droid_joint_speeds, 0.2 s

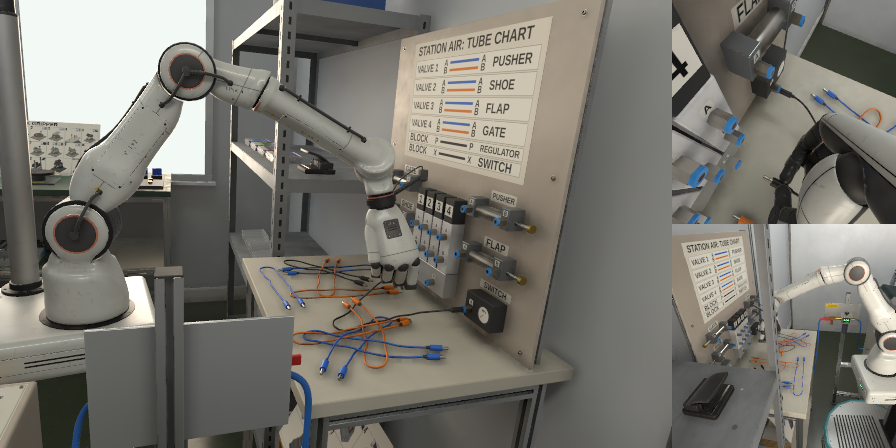R joints 13 26 90 -26 59 84, 712 -149 929, 34 41 -85, -13 -87 -48, 0, tips 25 53 154, 26 77 157, 9 64 88, -14 61 79, -31 60 72. Torso joints 468. Base. Camera 73 -988 1311, 46 85 -24, 88 -46 8

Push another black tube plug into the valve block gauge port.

[-0.02, 0.26, -0.26, -0.02, 0.00, 0.05, 1.00, 0.000, 0.000, 0.000, 0.000, 0.000, 0.000, 0.000, 0.000, 0.000, 0.000, 0.000, 0.000, 0.000, 0.000, 0.000, 0.000, 0.000, 0.000, 0.00]
